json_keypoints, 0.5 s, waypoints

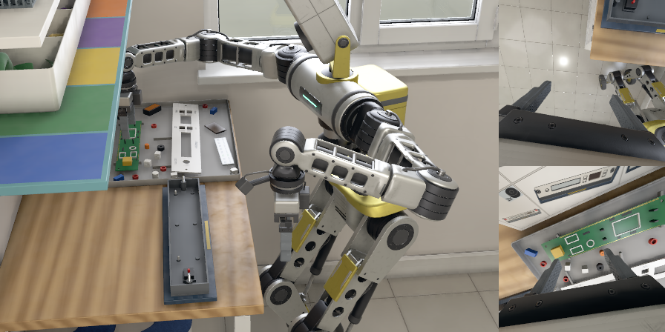R 480 -408 99, -1 1 -100, -44 -90 0, 80. L 358 380 199, 0 0 -100, -42 -91 0, 110. Base. Camera 894 1469 1075, -33 -80 -51, -92 39 -1
{"right": {"points": [481.0, -408.7, 219.2, 502.0, -363.0, 99.4, 458.1, -452.8, 99.1]}, "left": {"points": [358.6, 379.9, 318.6, 330.8, 320.8, 198.7, 385.8, 438.6, 198.4]}, "base": [0.0, 0.0, 0.000]}

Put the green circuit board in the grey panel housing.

{"right": {"points": [448.1, -529.4, 192.9, 463.3, -481.8, 72.9, 432.2, -576.7, 72.9]}, "left": {"points": [358.1, 380.1, 318.7, 330.3, 321.1, 198.9, 385.3, 438.8, 198.6]}}
